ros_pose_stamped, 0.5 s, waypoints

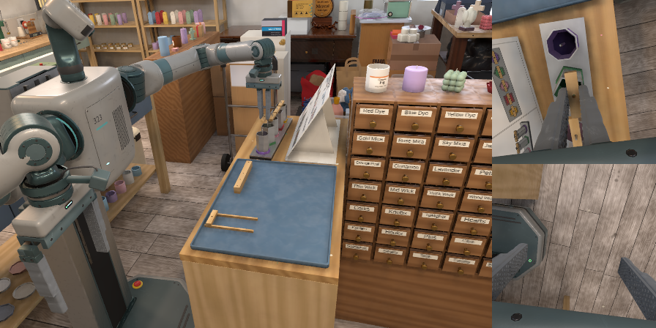R 306 -471 238, 0 0 -100, 0 -100 0, 128. L 497 477 142, 0 -1 -100, -99 14 0, 15. Camera 703 -872 715, -18 85 -50, 98 18 -6
right_pose: {position: {x: 0.3057, y: -0.4708, z: 0.2384}, orientation: {x: 1.000, y: 0.000, z: -0.001, w: 0.000}}
right_gripper: {position: 0.1280}
left_pose: {position: {x: 0.4969, y: 0.4767, z: 0.1416}, orientation: {x: 0.657, y: -0.754, z: 0.002, w: 0.002}}
left_gripper: {position: 0.0152}

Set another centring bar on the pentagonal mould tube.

right_pose: {position: {x: 0.3060, y: -0.4704, z: 0.2384}, orientation: {x: 1.000, y: 0.004, z: -0.001, w: 0.001}}
left_pose: {position: {x: 0.5061, y: 0.4838, z: 0.1360}, orientation: {x: 0.657, y: -0.754, z: 0.000, w: 0.003}}
left_gripper: {position: 0.0002}
